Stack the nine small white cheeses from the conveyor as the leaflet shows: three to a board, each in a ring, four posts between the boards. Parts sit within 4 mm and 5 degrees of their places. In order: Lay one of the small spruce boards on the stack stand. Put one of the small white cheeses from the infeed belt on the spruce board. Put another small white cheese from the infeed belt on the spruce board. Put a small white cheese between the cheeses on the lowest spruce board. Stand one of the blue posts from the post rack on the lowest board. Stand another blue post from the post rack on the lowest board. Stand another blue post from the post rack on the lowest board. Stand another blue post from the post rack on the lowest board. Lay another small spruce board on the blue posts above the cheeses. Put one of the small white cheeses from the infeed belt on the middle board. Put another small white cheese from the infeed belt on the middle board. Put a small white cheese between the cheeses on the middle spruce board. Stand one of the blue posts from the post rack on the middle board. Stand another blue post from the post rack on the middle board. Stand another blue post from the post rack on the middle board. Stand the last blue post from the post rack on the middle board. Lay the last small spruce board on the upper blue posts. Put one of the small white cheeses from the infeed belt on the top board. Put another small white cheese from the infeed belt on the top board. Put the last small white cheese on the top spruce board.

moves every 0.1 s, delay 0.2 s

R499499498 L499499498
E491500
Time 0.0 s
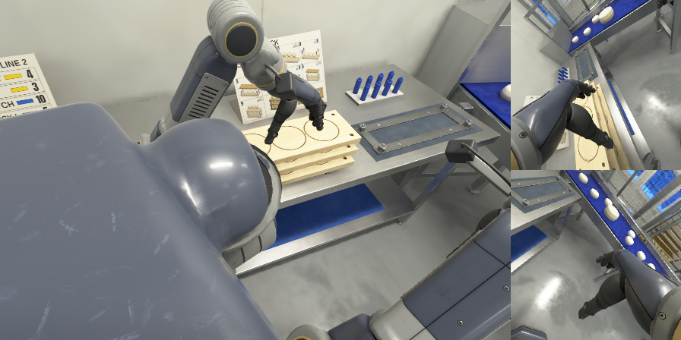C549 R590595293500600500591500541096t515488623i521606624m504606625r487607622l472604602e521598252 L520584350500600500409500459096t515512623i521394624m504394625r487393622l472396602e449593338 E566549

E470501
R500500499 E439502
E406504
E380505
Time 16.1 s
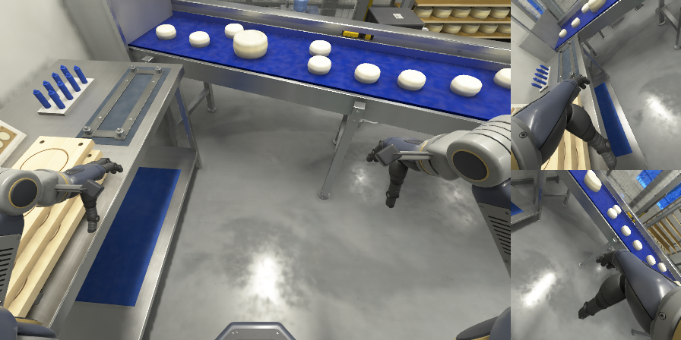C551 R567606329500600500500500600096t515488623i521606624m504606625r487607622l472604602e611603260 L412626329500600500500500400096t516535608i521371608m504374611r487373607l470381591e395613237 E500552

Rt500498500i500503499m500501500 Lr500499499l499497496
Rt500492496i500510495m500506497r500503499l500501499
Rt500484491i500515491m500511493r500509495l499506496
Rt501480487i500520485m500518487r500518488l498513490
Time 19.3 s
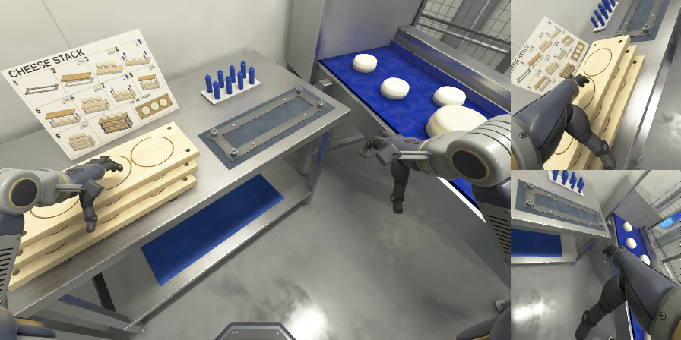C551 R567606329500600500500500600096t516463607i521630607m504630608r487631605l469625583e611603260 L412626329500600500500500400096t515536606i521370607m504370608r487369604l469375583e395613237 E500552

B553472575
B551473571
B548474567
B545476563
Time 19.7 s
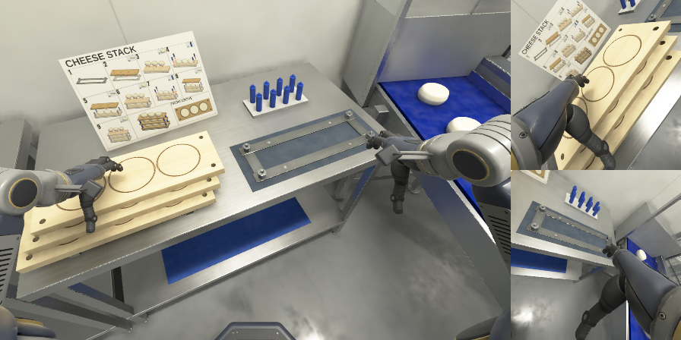C551 R567606329500600500500500600096t516463607i521630607m504630608r487631605l469625583e610603259 L412626329500600500500500400096t515536606i521370607m504370608r487369604l469375583e395613237 E500552

B541477559
B538479554
B534481548
B530483542
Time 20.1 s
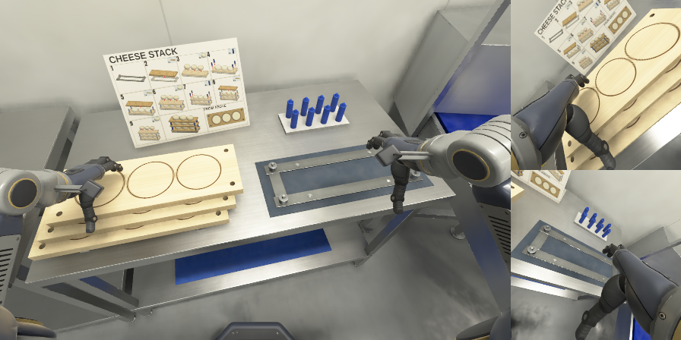C552 R567606329500600500500500600096t516463607i521630607m504630608r487631605l469625583e611603259 L412626329500600500500500400096t515536606i521370607m504370608r487369604l469375583e395613237 E500552

B525485536
B520488529
B516491522
B511494516
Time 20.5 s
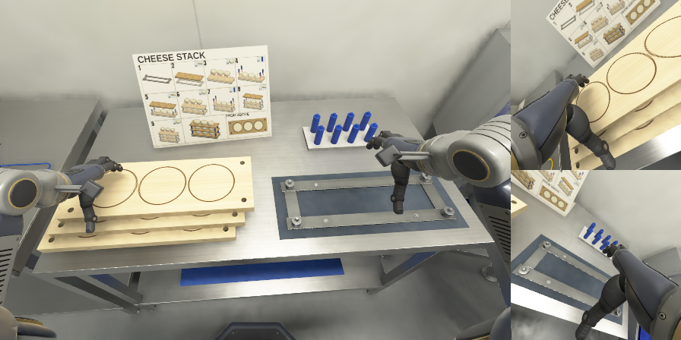C552 R567606328500600500500500600096t516463607i521630607m504630608r487631605l469625583e611603259 L412626328500600500500500400096t515536606i521370607m504370608r487369604l469375583e395613236 E500552

B506496509
hold
hold
R494500500499503501500t499503502i500498502m500498502r500498502l501498502 L498498500499497499500t500498502i500504503m500502502r500502502l501502502
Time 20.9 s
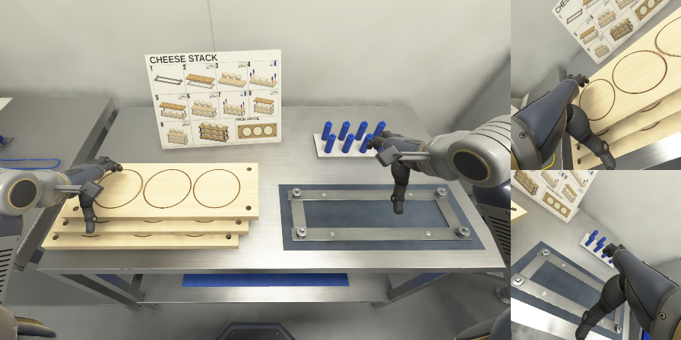C552 R567606328500600500500500600096t516463607i521630607m504630608r487631605l469625583e611603259 L412626328500600500500500400096t515536606i521370607m504370608r487369604l469375583e395613236 E500552

R487501503498508502500t499510508i500489509m500489509r500489509l503491510 L496498503499493498500t500491508i500512510m500511509r500511509l503509510
R481502505498512502500t500512509i500488510m500488510r500488510l503491510 L494497506498488498500t500489509i500513510m500512510r500512510l503509510
R477502506497514503500t500510507i500488509m500488509r500488509e496488531 L492496506497485497500t500490508i500513509m500512509r500512509
R475502506497516503500t500507505i500488508m500488508r500488508l500491508e497480535 L492495505497485497500t500493505i500514509m500512508r500512508l500509508
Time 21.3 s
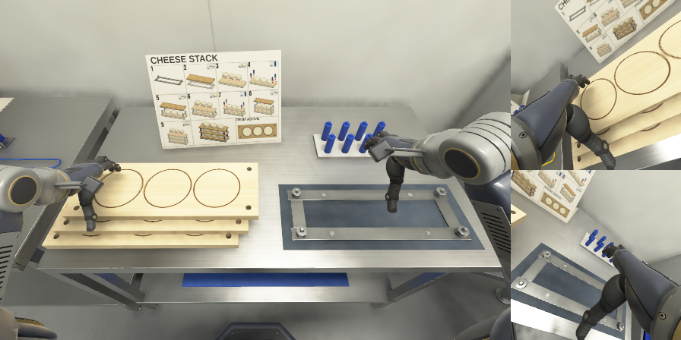C551 R565606329499600499504501600096t515465608i521628608m504629609r487629606l470624585e610603264 L411626329501600499504499400096t515535607i521372609m504371609r487370606l470376585e395613239 E500552

R474502505497517503500i500488507m500488507r500488507l500489508e495478536 L492495504497484497500t500495503m500512507r500512507l500511508
R473502505497516504500t500504502i500494503m500495503r500495503l500490507e492477536 L492495505496484497500t500496502i500506503m500505503r500505503l500510507
R474502505497516504500t500503501i500495502m500496502r500496502l500496503e490475535 L492495505496484496500t500496502i500503501m500504502r500504502l500504503
R474502505496516504500t500506503i500498501m500498501l500498501e487477533 L492496505497484496500t500493504m500502501l500502501
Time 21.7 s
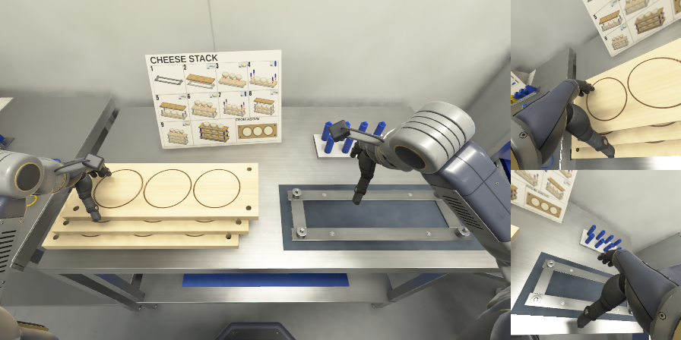C551 R553608332493600495529507595096t515478618i521611622m504611623r487611620l472610598e608595278 L408624332507600495529493404096t515522618i521391623m504389623r487389619l472390598e393611245 E500552

R474502505496516504500i500499500m500499500l500499501e480480532 L493496505497484497500t500497501m500502500l500501501
R474502505497517503500t500509502i500493502m500495501e478485530 L493495504497484497500t500489502i500507503m500505501
R475501506497517503500t500503502i500500501m500499501e477486527 L493496504497484497500t500497501i500500501m500501500
R475502506497517504500t500507502i500499501m500498501e478484524 L493496504496484497500t500493502i500501500m500502500
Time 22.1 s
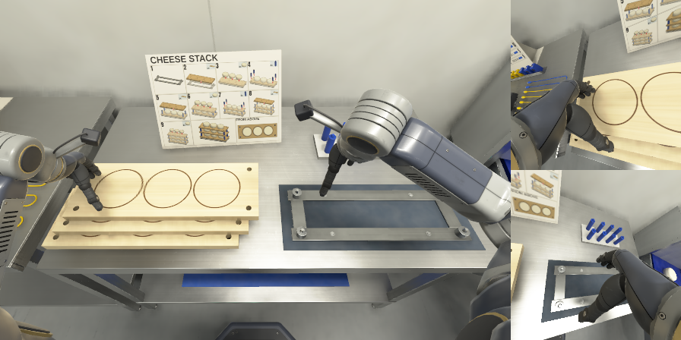C551 R541609335486599491551515585096t515484621i521606624m504607625r487607621l472605602e602585293 L405622334515599492551486415096t515516621i521394624m504393625r487393621l472395602e391608252 E500552

R475502505497516504500t500500501i500503500m500502500e478481522 L494496504496484497500t500502501i500497499m500498500
R474502505497516504500e477483520 L494496503497484497500
R474502505497516504500e476486518 L494496503497484497500
R475502504497516504500e477489515 L494497503497484497500
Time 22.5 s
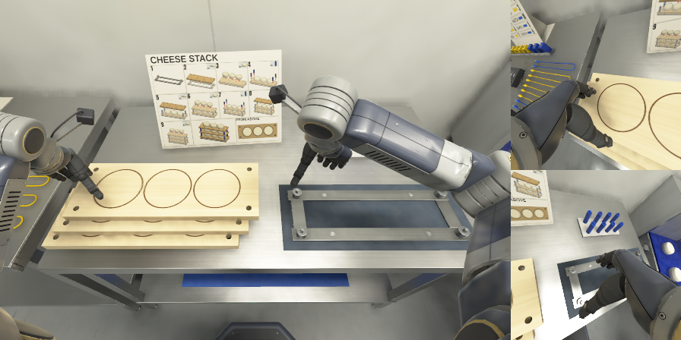C551 R529610338479597491570521568096t515490623i521605624m504605626r487607621l472604602e592578304 L402620337522597491569478432096t515510623i521398625m504396625r487393621l472396602e390606258 E500552

R477502504497517504500t500499500e477490513 L494497503496484497500
R478503504497517504500e479489511 L495496503496484496500e496488512
R480502504497516504500e480489509 L496497503497484496500e492484510
R481502503496516504500e482489508 L495497502497484497500e492484508
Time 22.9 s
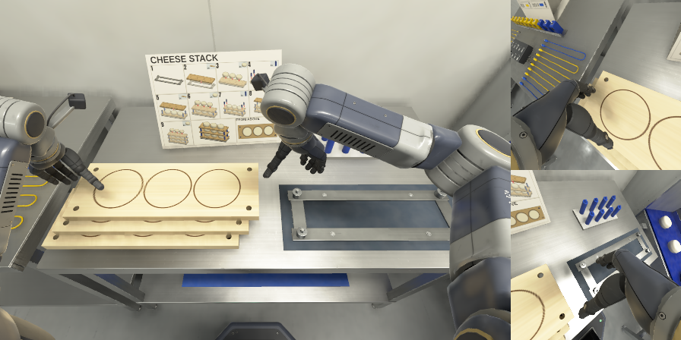C551 R517611340471596493584529546096t515488623i521604625m504606626r487607621l472604602e582573311 L399619338529595492583471452096t515512623i521395624m504394625r487393621l472396602e390603264 E500552

R482502503496516504500e483490507 L495497502497484497500e493484509
R484502503497516504500e485490506 L496497503497484497500e494483509
R485503503497516504500e486490505 L496497502496485497500e494483509
R486503502498513503500e487489504 L496497502497486497500e494484507
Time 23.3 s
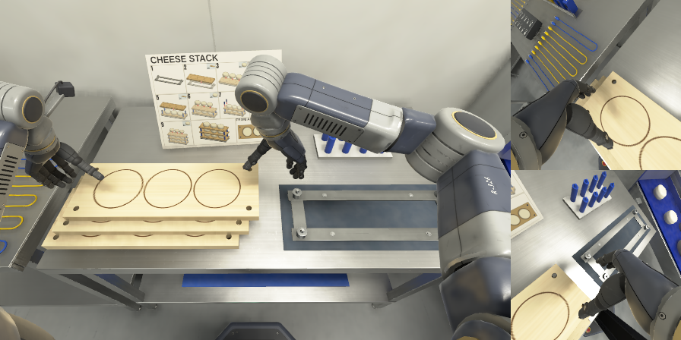C551 R508612342464593495591536522096t515488623i521604625m504606626r487607621l472604602e573568315 L397618340536593496590464476096t515512623i521395624m504394625r487393621l472396602e387596268 E500552

R487503502498510502500e487488504 L495497503498488497500e494484506
R482506503e483486504 L489497508499493499500e493479505
R479509504500501501500e479490504 L484497512e492475505
R486511503 L488503508500500500500e494482502
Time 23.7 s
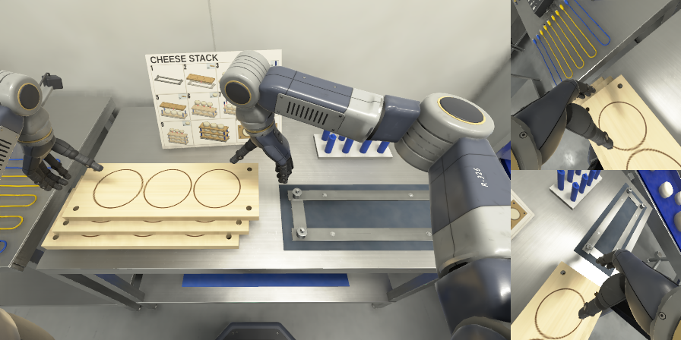C552 R501614344460592500592540501096t515488623i521604625m504606626r487607621l472604602e567563317 L395617342541591500591459498096t515512623i521395624m504394625r487393621l472396602e384589270 E500552

R496512500 L496508502e497494499
R501507499 L501505499e499499499
hold
L501499499
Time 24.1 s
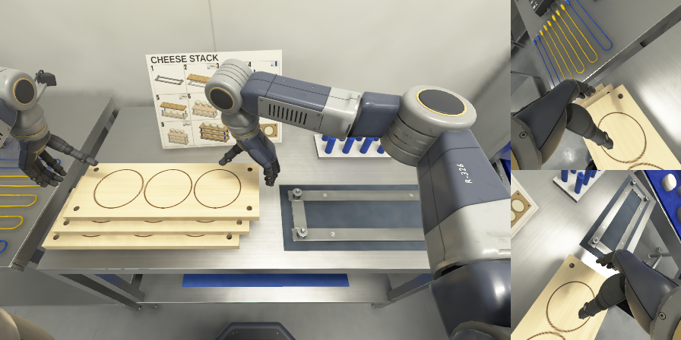C552 R495619345460591500591540500096t515488623i521604625m504606626r487607621l472604602e562561318 L390619346541591500591459500096t515512623i521394624m504394625r487393621l472396602e382582271 E500552

hold
R501501499 L501501499
R501508499 L501507499
R501516499 L502515499
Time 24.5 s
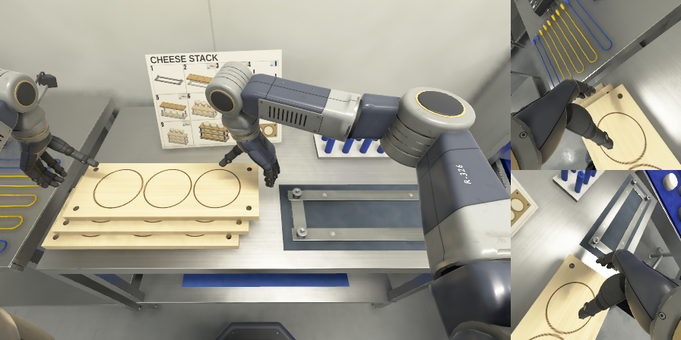C552 R495619346459591500591541500096t515488623i521604625m504606626r487607621l472604602e561562318 L390619346541591500591459500096t515512623i521394624m504394625r487393621l472396602e381582271 E500552

R501519499 L503519499
R500519498 L503519499
R498516498 L503515499
R497511499500501500500 L505511498
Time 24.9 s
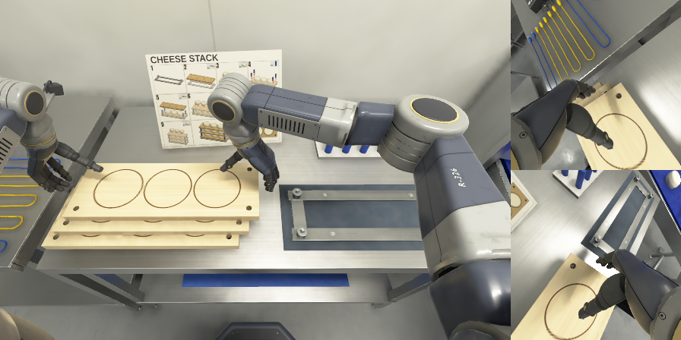C552 R495624346459591500591541500096t515488623i521604625m504606626r487607621l472604602e561565318 L390624346541591500591459500096t515512623i521394624m504394625r487393621l472396602e382585270 E500552

R495505499 L507505499
R492501499e490498501 L510501499
R491500499e489498501 L511499499
R491499499e488500501 L511499499
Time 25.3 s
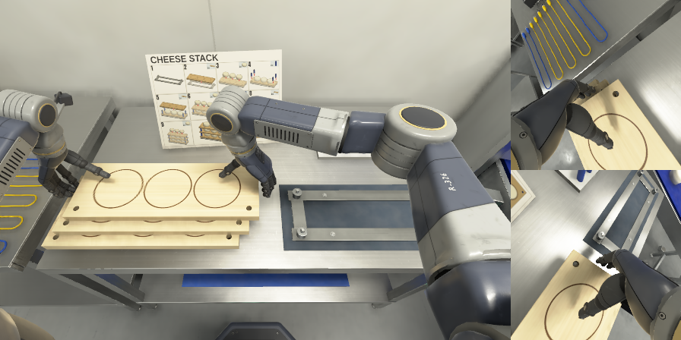C552 R493631345459591500591541499096t515488623i521604625m504606626r487607621l472604602e559568318 L392631346541591500591459500096t515512623i521394624m504394625r487393621l472396602e383589269 E500552

R490499498m500499500e491500500 L512499499
R489499498e491500500 L512499499i500503501
R490499498m500495501e493500500 L511500499i500506502m500506501r500503501
R492498498i500493503m500492502r500495502 L510499499i500508503m500508502r500505502
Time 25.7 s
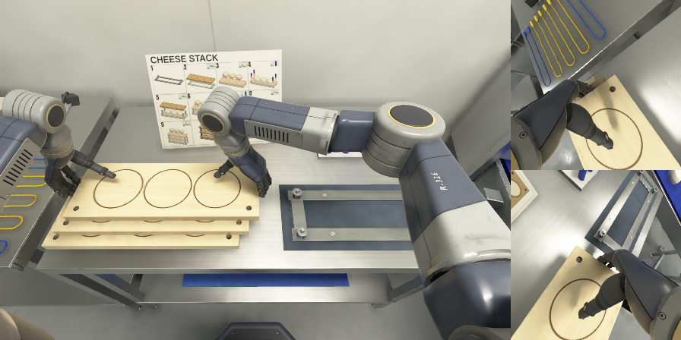C552 R490631346461592500592539499096t515488623i521609623m504610625r487608621l472604602e555567318 L395631346540592500592460500096t515512623i521390623m504390624r487391621l472396602e384589270 E500552

R493491498i501491504m500490502r500494502 L509492499i499510504m500510502r500507502
R494483498i501489504m500489502r501492502 L509484500i499511504m500511502e498490506
R494480497i500488504m500487502r501491503 L509481500i499512504m500512502r500508503e498488507
R494483496i500487505m500486502r500490503 L509483499i500513505m500513503r500509503e498488506
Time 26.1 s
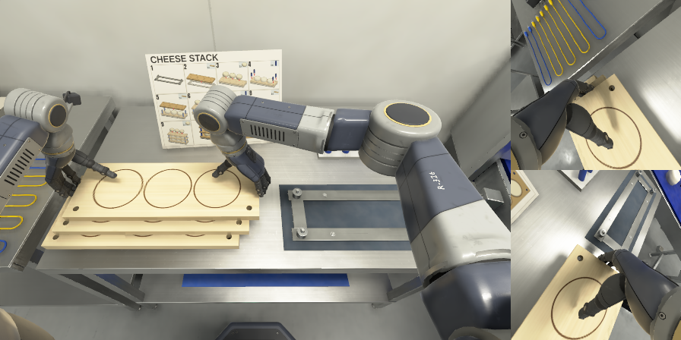C552 R489630346462592500592538499096t515488623i521612621m504613624r487612620l472604602e554567318 L396630345539592500592461501096t515512623i521388622m504387624r487389620l472396602e384589270 E500552

R494489497i500486505m500485502r500490503 L510490499i500514505m500514503e498491504
Ri500485505m500484503r500489503 Li500515505m500515502r501510503
Ri500485505m500484503r500489503 Li500516505m500516502r501511503
Ri500484505m500484503r500489503 Li500516505m499517502
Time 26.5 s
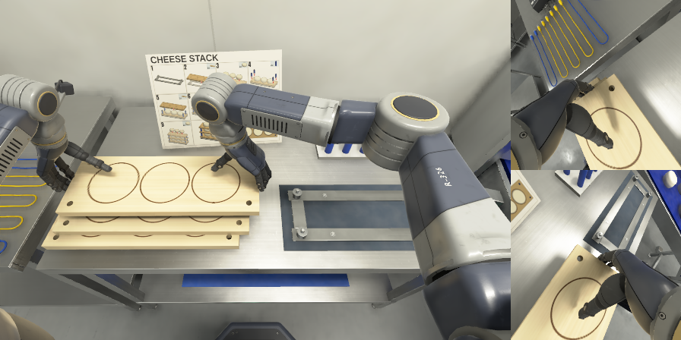C552 R489624346461592500592539499096t515488623i521611622m504612624r488610621l472604602e555564318 L396624345539592500592461501096t515512623i521389622m504388624r487390621l472396602e382584271 E500552

Rm500483502r500489503 Li499517505m499517502r500511502
R493497496i499484505m500483502r500489503 L513498499i499517505m499517502
R501497496i499483505m500483502r500489502 L522498499i499518505m500518502e501495506
R512497496m499482502r500489502 L533499499i500518505m500518502r501510503e501491509
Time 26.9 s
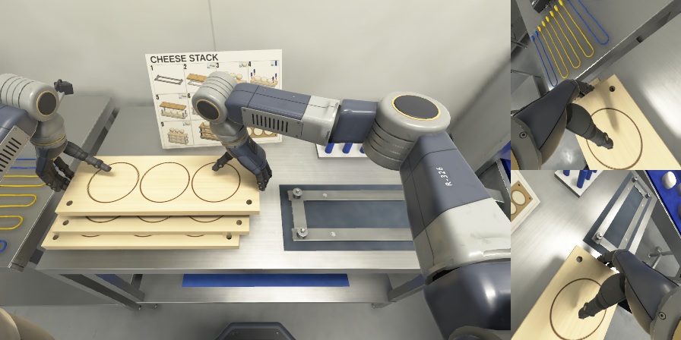C552 R490624346462592500592538499096t515488623i522609623m504610625r488609621l472604602e555564318 L395623345539592500592461501096t515512623i521391623m504390624r488391621l472396602e382583271 E500552

R525498495i500483505r500489502 L547499498r501511503e501485513
R534498494 L556499497i500519505m500519502e501477517
R537498494m500483501 L560499497e504477521
R537498494 L560499497i500520505m500520502e509479526
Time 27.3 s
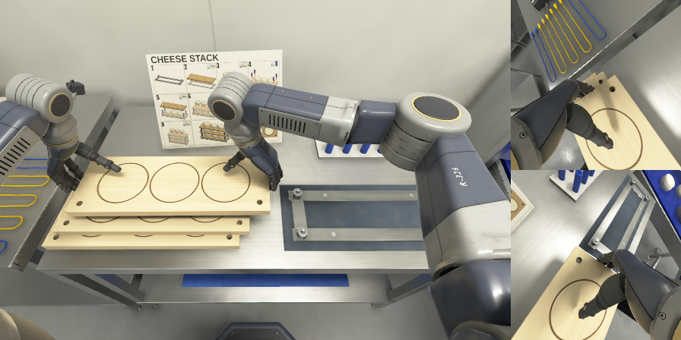C552 R499624345462593501593538499096t515488623i521607624m504608625r487606621l472604602e565564317 L404624345538592500592462501096t515512623i521392623m504391625r487392621l472396602e382579273 E500552

R536499495i499484504 L560499496499501496500e512485527
R536499495r500491502 L560499496e516492529
R536498495499498504500m500483501 L560499496i500520505m500520501e519488531
R536498495r501492502 L560499495e522491531
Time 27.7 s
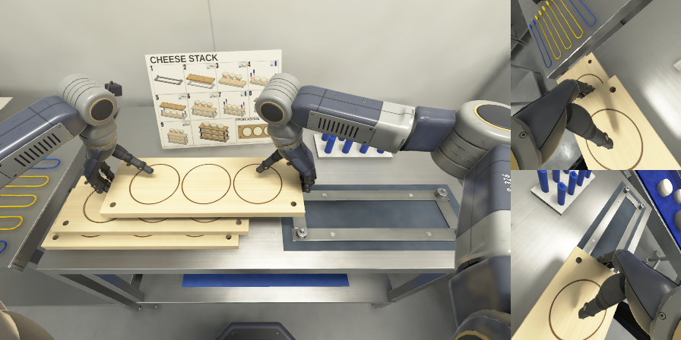C552 R519624344462593501593538499096t515488623i521606624m504607625r487606622l472604602e583564312 L424623344538593500593462501096t515512623i521393624m504392625r488393622l472396602e383569281 E500552

R536498495i500483504 L560499495m500520501e526500531
R536499495 L561499495i499520505e529504531
R536499495m500482502 L560499495e533505531
R536499496 L560499496e536506530
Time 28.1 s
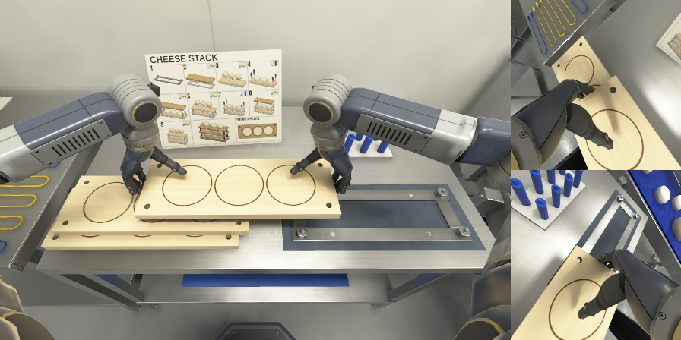C552 R540624343462592499592538499096t515488623i521607624m504607625r487606621l472604602e599563302 L444623342538593500593462501096t515512623i521394624m504393625r488394622l472396602e391565293 E500552

R535499496m500481502 L560499495m500519501e538506528
R534499496i500482505 L560499495r500507501e538496526
R534499495499499503500 L560499495499501495500e541489525
R534499495i499481505m500480502r500491503 L559498495i499518504m500518501r500506501e543496522
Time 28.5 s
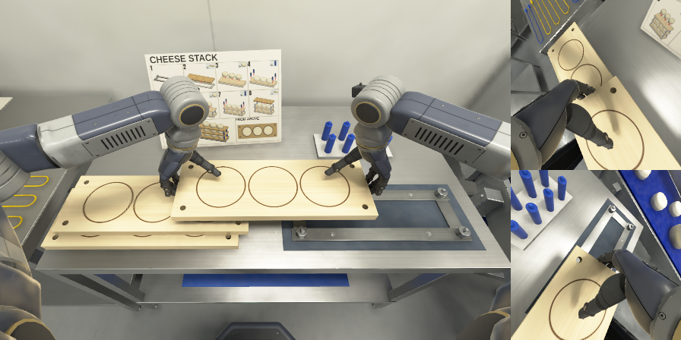C552 R559624342462592499592538499096t515488623i521607624m504608625r488607621l472604602e612562289 L463623341537593500593463501096t515512623i521395624m504395625r488395622l472396602e404566305 E500552

R534499496i499481505 L559498495e545501519
R534499497i499481505m500480501 L560498494m500517501r501505501e546503516
R533499497 L560498494500500496500e547502513
R532499496 L559498494i500517504m500516501r501504501e549502510
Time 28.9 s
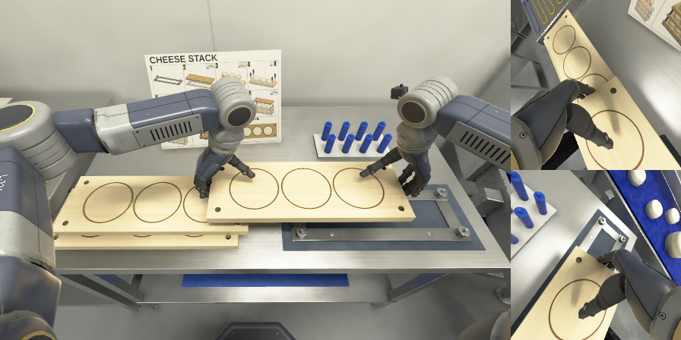C552 R582624340462593498593538498096t515488623i521606624m504607625r487606622l472604602e619561276 L486624340537593498593463502096t515512623i521396625m504395625r487396622l472396602e421563314 E500552

R532500496500498504500r500492501 L559498494i500516504r500503501e550501507
R532500497e505500485 L559498493
R531501498r501493501 L559499493m500515501r500502501
R531503498i500481505 L558501494i499516504
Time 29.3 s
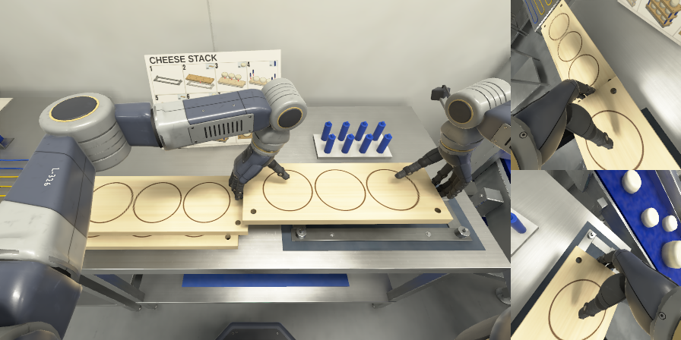C552 R600624339462592498592538499096t515488623i521606624m504607625r487606622l472604602e623560266 L504624339537593499593463503096t515512623i521396625m504395625r488396622l472396602e440564318 E500552

R527509498r501494501 L554507494
R521515498e500508500 L548513494500501495500i499516504
R512521499 L538519494r500502501
R503525499r500495502 L529522495
